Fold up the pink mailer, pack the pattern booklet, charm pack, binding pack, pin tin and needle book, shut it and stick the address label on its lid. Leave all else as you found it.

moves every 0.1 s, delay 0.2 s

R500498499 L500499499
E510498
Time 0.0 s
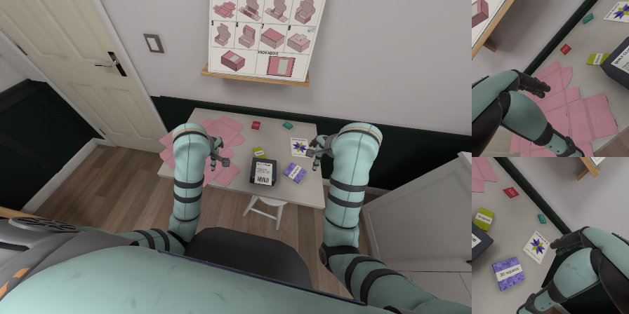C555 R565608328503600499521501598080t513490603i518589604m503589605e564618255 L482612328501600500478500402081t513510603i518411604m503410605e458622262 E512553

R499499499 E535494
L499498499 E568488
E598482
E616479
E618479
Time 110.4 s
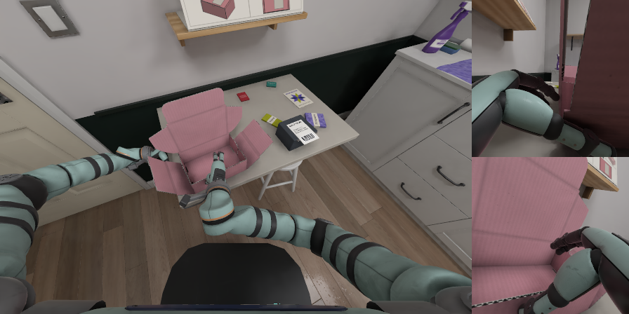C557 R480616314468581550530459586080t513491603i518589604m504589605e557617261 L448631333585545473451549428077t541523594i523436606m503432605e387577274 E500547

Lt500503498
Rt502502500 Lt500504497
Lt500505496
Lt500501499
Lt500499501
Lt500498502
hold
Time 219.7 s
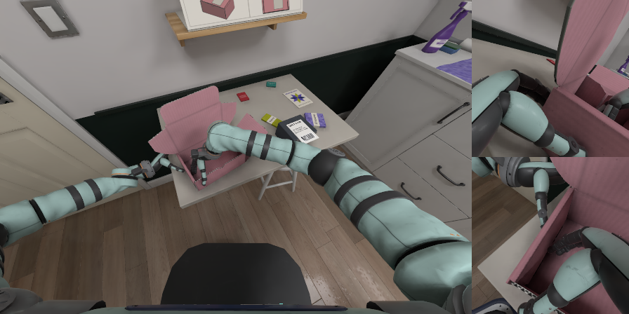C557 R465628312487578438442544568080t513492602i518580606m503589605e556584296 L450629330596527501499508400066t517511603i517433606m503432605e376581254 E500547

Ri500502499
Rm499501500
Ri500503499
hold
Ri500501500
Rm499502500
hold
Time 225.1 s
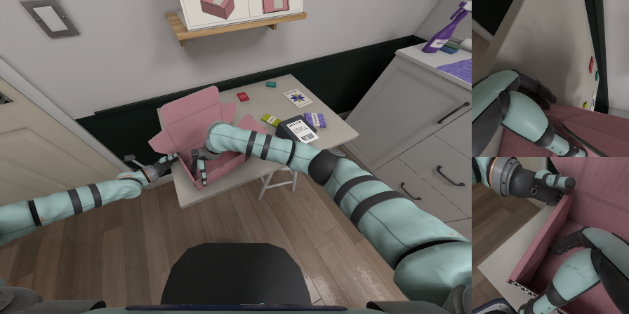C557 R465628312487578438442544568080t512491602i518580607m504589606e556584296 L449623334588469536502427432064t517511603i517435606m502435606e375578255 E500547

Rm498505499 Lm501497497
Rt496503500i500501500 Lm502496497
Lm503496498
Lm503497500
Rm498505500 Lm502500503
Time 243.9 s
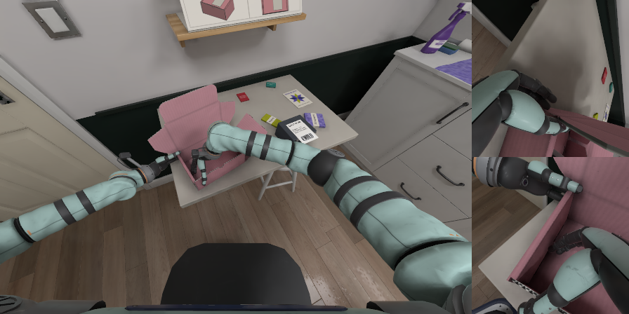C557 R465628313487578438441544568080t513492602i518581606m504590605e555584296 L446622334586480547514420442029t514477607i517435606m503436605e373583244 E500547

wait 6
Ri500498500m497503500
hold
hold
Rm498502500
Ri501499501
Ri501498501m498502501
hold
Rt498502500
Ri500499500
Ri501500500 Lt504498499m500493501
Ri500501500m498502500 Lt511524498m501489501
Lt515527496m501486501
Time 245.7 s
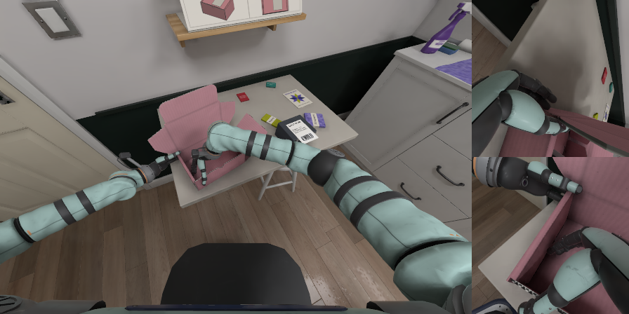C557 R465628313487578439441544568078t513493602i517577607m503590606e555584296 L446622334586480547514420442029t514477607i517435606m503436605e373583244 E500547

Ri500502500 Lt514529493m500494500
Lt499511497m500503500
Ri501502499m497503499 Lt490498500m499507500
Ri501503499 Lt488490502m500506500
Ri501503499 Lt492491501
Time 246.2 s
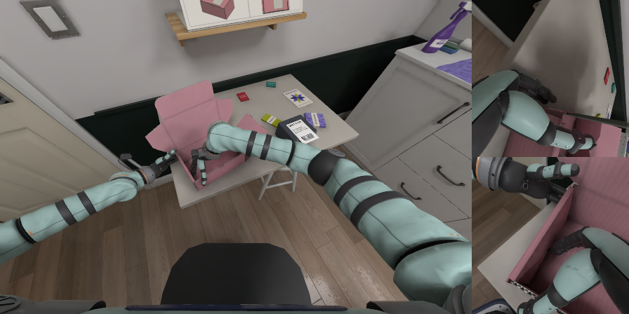C557 R465628312486578438442544568079t514492602i517578607m504589606e556584296 L446623333586481547514420442065t529507602i517435606m504426606e374583243 E500547

Ri501502500m497503500 Lm500502500
Lt499497500m500504499
Rt497502501 Lm499505498
Lm499505498
Ri501502499 Lm499505498
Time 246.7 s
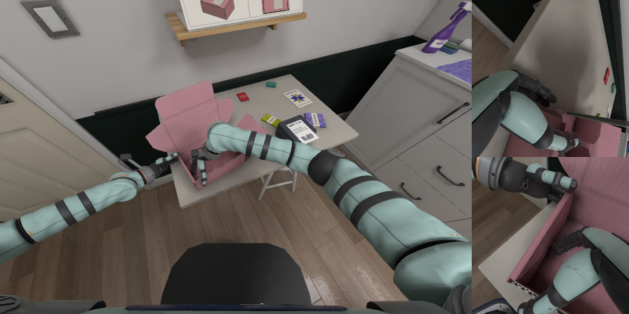C557 R465628312487577438441544568080t513491602i517580606m504590605e555584296 L446623333586481547514420442050t517496604i517435606m503433605e374583243 E500547

Lm500504499
Rt497504500 L500500499501500501500m500503500
L500502499504500503500m500503501
Ri501500500 L500503500m500502501
Ri500499501 L500501500501500501500m500500501
Lm501497501
Ri500498501 Lm501495500
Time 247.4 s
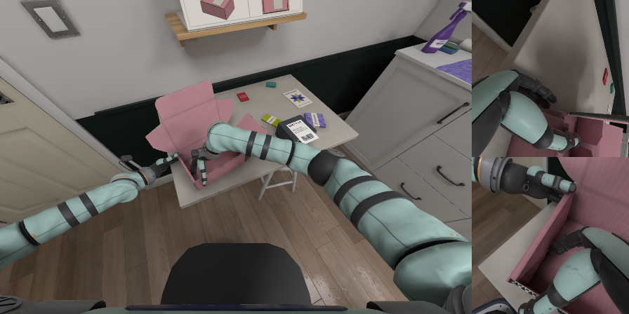C557 R465628312487578438441544568080t513492602i518581605m504590605e555584296 L446624333587481546516422439049t517496604i517435606m503435605e375585243 E500547

Lm500497500
Rt498502501m497503501 Lt500499500m500499499
Rt498501501i501500500m500500501 Lm499501499
Rt498488496i500501500m500501500
Rt497488496
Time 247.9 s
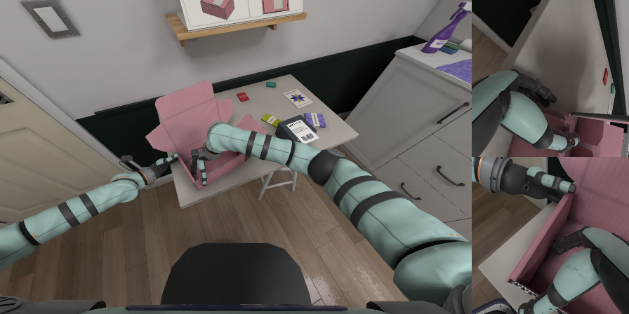C557 R465628313487578438441544568080t513492602i517580606m503589605e555584296 L446625333587482546516423439051t517496604i517435606m504431606e375585242 E500547

Lm500501500
Rt497497498i500499500 Lm500501501
Rt496501500 Lt499499501
Rt497504501 Lm500500501
Rt499505502 Lt499498501m500499500
Lt499497501
hold
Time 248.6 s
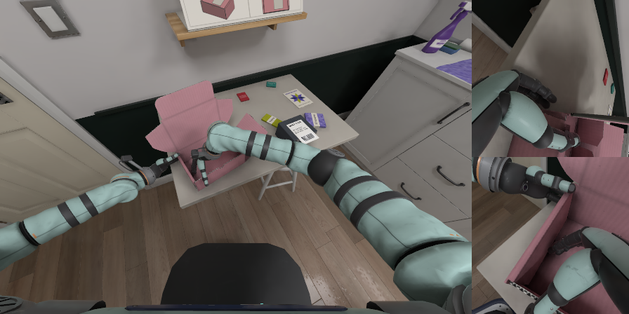C557 R465629312487578438442544568080t510477597i517580606m505588605e555584295 L446625333587482546516423439049t516496605i517435606m503433606e375585242 E500547

Lt499498499
Lt498499499
Lt498501498
Lt499500498
Lt501500499
Lt503501500
Lt503500501
Lt501499501
Lt499499501
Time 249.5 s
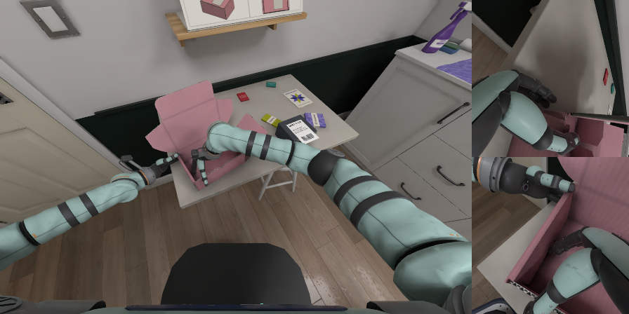C557 R465629312487577438442544568080t511477597i517580606m505589605e555584295 L446625333587482546516422439050t517496603i517435606m503432606e375585242 E500547

L501498499t498499501
L502497499
Lt499500500
L501498499
hold
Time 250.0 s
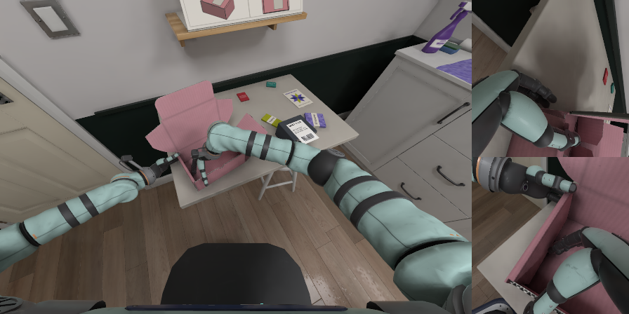C557 R465629312487577438442544568080t511477597i517580606m505589605e555584295 L446624333587482546516423439049t517495605i517435606m503432606e375586242 E500547

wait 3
L501499499
hold
L501498499m500501499
hold
Lm500502499
Lt499499500
Lt499485500m500501500
Lt497485501m500499500
Lt497485501m500501501
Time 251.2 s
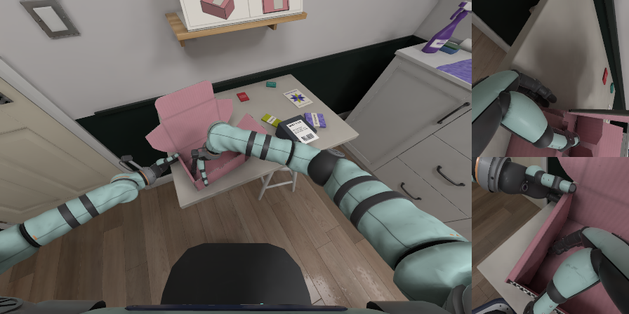C557 R465629312487577438442544568080t511477597i517580606m505589605e555584295 L447624333587482546516423439049t516495605i517435606m503432605e375586241 E500547

Lt495483499m500502500
Lt494479497m500505500
Lt492479497m500506500
Lt492479496m500507499
Lm500508499
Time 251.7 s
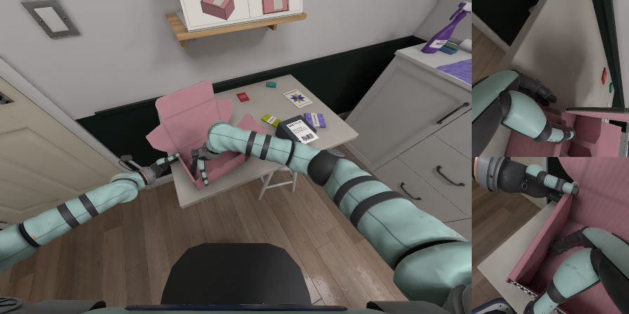C557 R465629313487578438442544568080t511477597i517580606m505589605e555584296 L447623333587481546516423439042t515487606i517435606m503431606e375586241 E500547

Lt494480497m500508498
hold
hold
hold
hold
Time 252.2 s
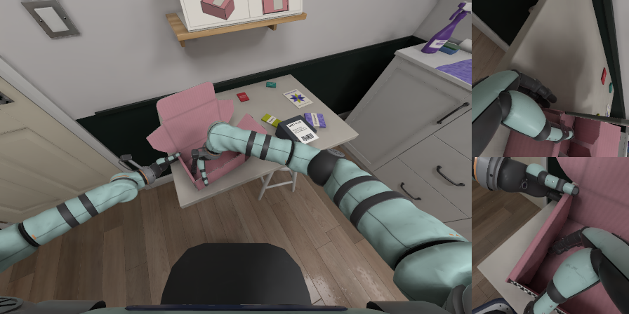C557 R465629313487578438442544568080t511477597i517580606m505589605e555584296 L447623333587481546516423439039t514486607i517435606m504434605e375586242 E500547

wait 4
Lt502481498m499498500
Lt503488499m499496500
Lt504488499m499495500
hold
Lt500488499m499500500
Lt497488499m500503500
Lt495488499m500506500
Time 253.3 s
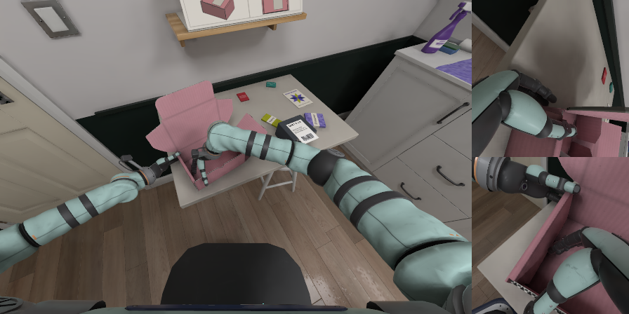C557 R465629313487577438442544568080t511477597i517580606m505589605e555584296 L447623333587481546516423439041t518485607i517435606m503429605e375586242 E500547

Lt492487499m501506499
Lm501507499
L501502500500500500500t493486498m501507498
L501502499t493486498m500506499
hold
Lt493488499m498504500
hold
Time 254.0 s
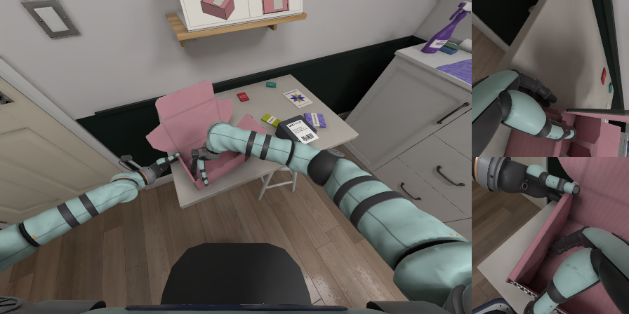C557 R465629313487577438442544568080t511477597i517580606m505589605e555584296 L447623333587481546516423439040t516486607i517435606m504433605e375586242 E500547

hold
hold
R500504497500499498500 L501502499
R499504497501500496500
R499503497501500496500
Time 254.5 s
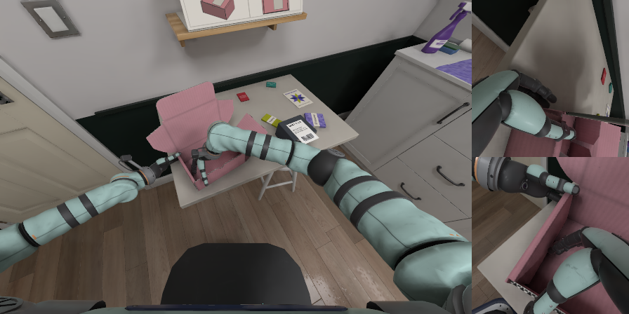C557 R465629313487578438442544568080t511477597i517580606m505589605e555584296 L447623333587481546516423439040t515487607i517435606m503433605e375586242 E500547

R499503497502499496500
R499504497502499495500
R499504497501500496500
R500504497500500497500
hold
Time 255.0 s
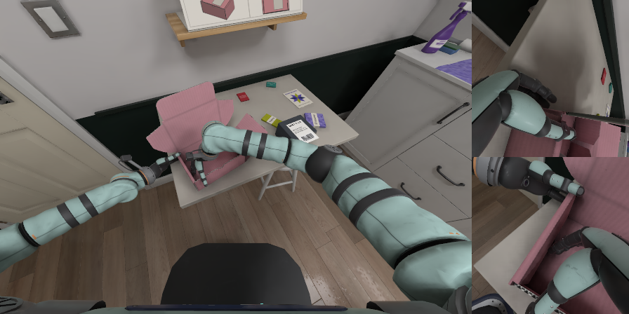C557 R465629312493581442445545570080t509477597i517579606m505589605e553582297 L447623333587481546516423439041t515487607i517435606m503434605e375586242 E500547

hold
R499503497499504499500
R498503496499507499500
R497503496499508500500
R498503496499508500500
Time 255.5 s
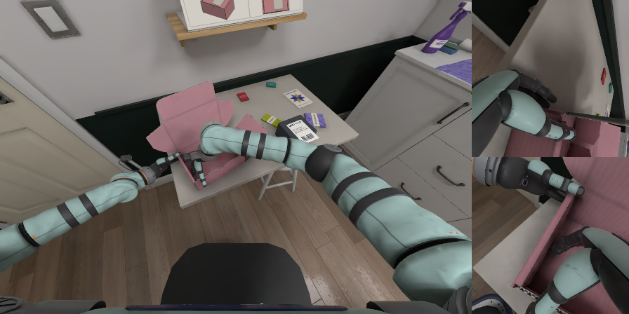C557 R464629312491582443448545573080t509478597i516579607m505589605e553581297 L447623333587481546516423439041t515487607i517435606m503434605e375586242 E500547

R499503497499506499500
hold
R500503498
hold
Lt500488499m501498500
Lt500493500
hold
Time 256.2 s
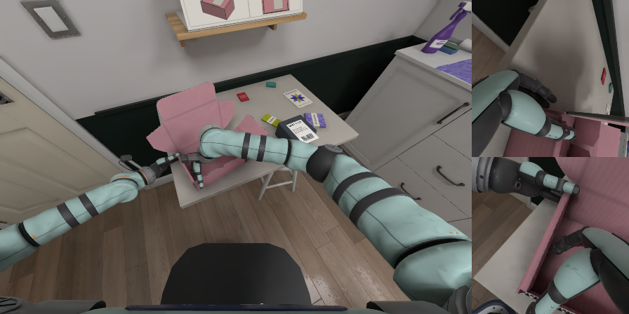C557 R463629311486582444456545577080t509478597i516579607m505589605e554581297 L447623333587481546516423439040t515487607i517435606m503434605e375586242 E500547

Lm501499499
Lt497493500
Lm499500500
Lt497494500m499501500
Lt499502500m499502501
Lt497502500m499502501
Lt496501500
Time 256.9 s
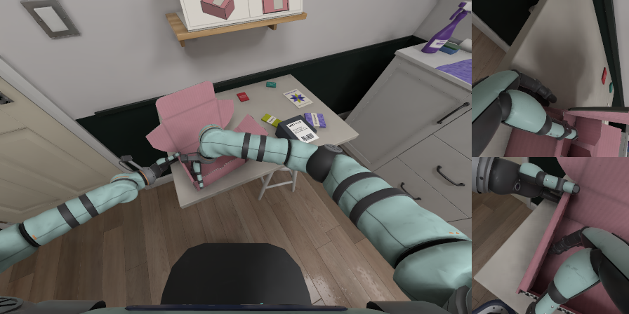C557 R463629311486582444456545577080t509478597i516579607m505589605e554581297 L447624333587481546516423439043t517488608i517435606m504431605e375586241 E500547

hold
Lt496500500m499501499
Lm500500499
Lt496500500m500499499
hold
hold
Lt497500500m500501501
Lm501502501
Lt496501500
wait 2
Lt497500500m499501499
Lt497501500m498500499
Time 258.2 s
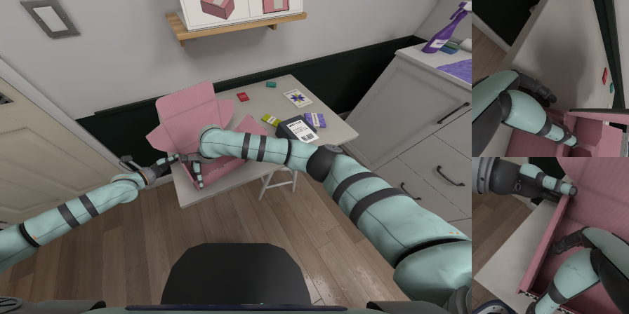C557 R463629311486582444456545577080t509478597i516579607m505589605e554581297 L447624333587482546516423439049t514495607i517435606m504433606e375586241 E500547

hold
Lt498501500m498500499
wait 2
Lt499502499m502501501
Lt499500499m503503501
Lt501486501
Lt499488501m501503501
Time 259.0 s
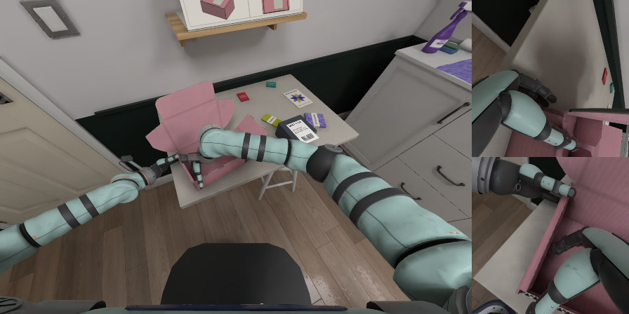C557 R463629311486582444456545577080t509478597i516579607m505589605e554581297 L447624333587481546516423439052t512497606i517435606m503432605e375586241 E500547

Lt499488501
Lt498488500m498502500
Lt497488500m498501499
Lm497499499
Lm497499499
Lm498499499
hold
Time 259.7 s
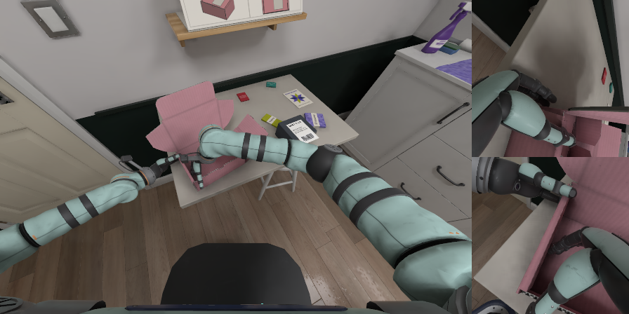C557 R463629311486582444456545577080t509478597i516579607m505589605e554581297 L447624333587481546516423439047t511492607i517435606m503431606e375586241 E500547

hold
R502497500
R504489501
R504478501
R504469501 Lm502503500
R504460500t500501500 Lm503504501
R503457499
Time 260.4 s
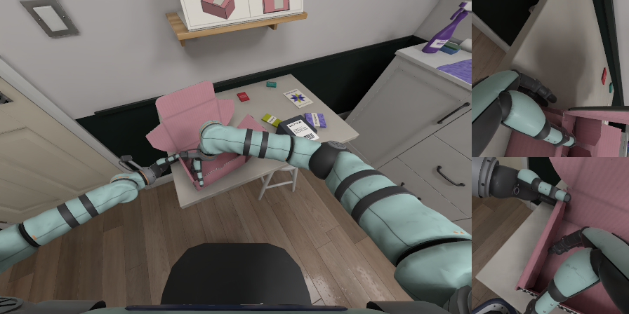C557 R465624312486581444456546577080t510481599i516580606m504590605e555579298 L447624333587481546516423439048t511493607i517435606m502430605e375586241 E500547

R502472500 Lm502505501
Lm500505500
Lm499504499
R501499499
R500499499500499500500t503510505i501502499m500497500
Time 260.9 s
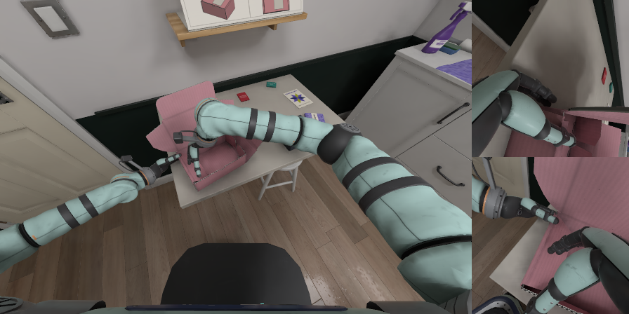C557 R466609312486581444456546577080t510482599i517580607m504590605e557569302 L447624333587481546516423439046t512493607i517435606m505433606e375586241 E500547

R499498499503494502500t503516506i501496499m500491500
R499498500507488504500t503519505i501492499m500488500
R498498500508486505500i500491499m500488500
R498498499508486506500t500509500i500490499m500488500
R498498500508486505500t500505499i500495500m500488500
